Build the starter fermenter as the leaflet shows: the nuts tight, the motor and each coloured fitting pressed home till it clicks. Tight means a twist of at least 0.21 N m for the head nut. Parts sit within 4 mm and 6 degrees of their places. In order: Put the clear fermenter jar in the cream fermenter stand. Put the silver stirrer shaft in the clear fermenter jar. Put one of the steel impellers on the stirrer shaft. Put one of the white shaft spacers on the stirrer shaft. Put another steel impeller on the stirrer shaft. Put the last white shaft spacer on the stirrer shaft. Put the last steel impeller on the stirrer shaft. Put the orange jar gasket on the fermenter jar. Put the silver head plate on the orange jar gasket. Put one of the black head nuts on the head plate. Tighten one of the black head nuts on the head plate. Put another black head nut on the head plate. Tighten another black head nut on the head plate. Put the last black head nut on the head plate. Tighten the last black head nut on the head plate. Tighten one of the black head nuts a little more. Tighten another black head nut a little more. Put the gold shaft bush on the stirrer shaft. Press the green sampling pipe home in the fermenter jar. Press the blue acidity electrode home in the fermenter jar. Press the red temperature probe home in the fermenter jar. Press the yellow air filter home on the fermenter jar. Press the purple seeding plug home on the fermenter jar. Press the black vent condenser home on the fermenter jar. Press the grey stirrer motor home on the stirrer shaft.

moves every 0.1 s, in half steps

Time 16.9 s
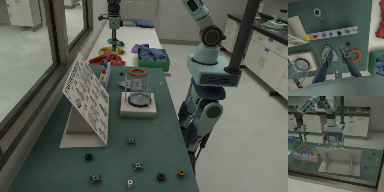C530 R460602578500600499485501599030e535495545

R448504591502504501500
R448504591
R450512587
R456520579500502503500
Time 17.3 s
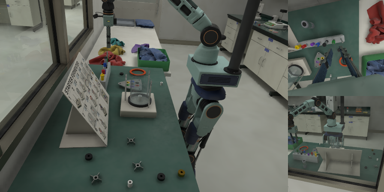C530 R449603597501600499487501599030e525508556

R469526557
R484528533
R494518513502500501500
hold
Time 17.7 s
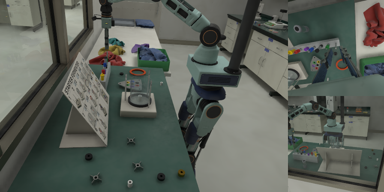C530 R446608603500600499488501599030e520517562

hold
hold
R501522498
R504544498
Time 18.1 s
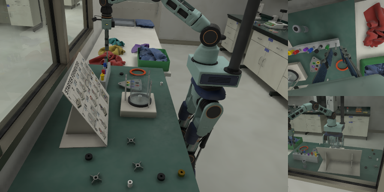C530 R446611603500600500488500599030e520517562

R505550496
R502540497
R501528498
R502518501
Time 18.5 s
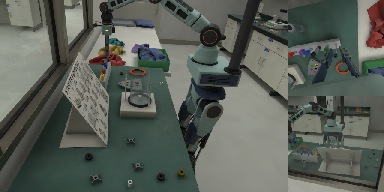C530 R447619603500600500488500599030e519520562

R502508501
hold
R500500500
R500500500500500500470
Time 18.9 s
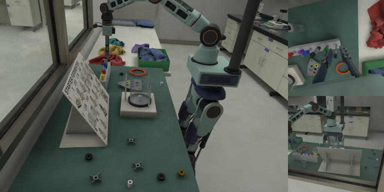C530 R447620603500600500488500599030e519520562

hold
hold
hold
hold
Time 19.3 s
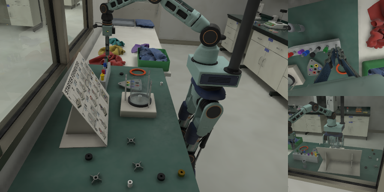C530 R447620603500600500488500599007e519520562

hold
hold
hold
R497476500
R497450500
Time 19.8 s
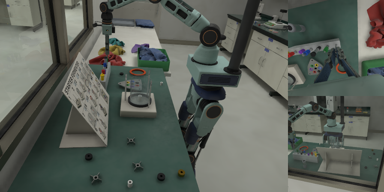C530 R447616603500600500488500599007e519519562

R499432502
R499430502
R500428500
R509430494
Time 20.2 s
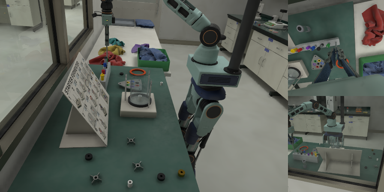C530 R447601603500600500488500599007e522514562

R533434477500498500500
R560440457500494500500
R576454441500494500500
R580470432500494497500
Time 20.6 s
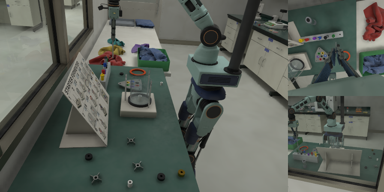C530 R460590593498600500484499599007e534498554

R579480424500494497500
R574480417500492497500
R567478410500492497500
R557478406500494497500
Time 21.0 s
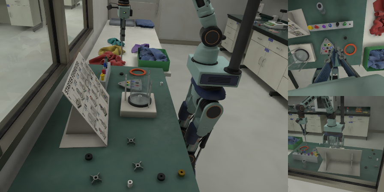C530 R475585574499600501479499598007e550484545

R548480402498494496500
R544482396497494498500
R541482394498494499500
R538482395500494500500
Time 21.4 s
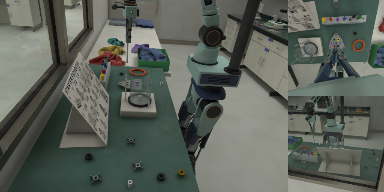C530 R485581552499600500475499597007e564478538

R537480393498492499500
R538478395500492497500
R540478396498494499500
R539482397498494499500
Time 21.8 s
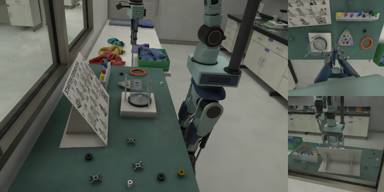C530 R493577529499600500470499595007e574475535

R538482399498494499500
R535482400498494499500
R535484402498494499500
R536490408498492499500
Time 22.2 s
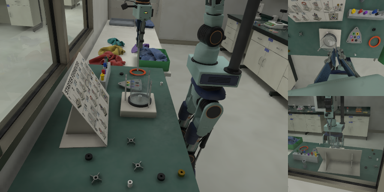C530 R501573507499600500465499594007e580474533

R532516424498494499500
R527544445498496499500
R515568472
R504576491
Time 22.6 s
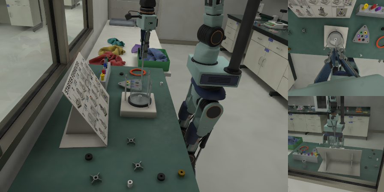C530 R506584497500600500463500593007e578474530

R500578500
R502574501
R501562498
R500544497
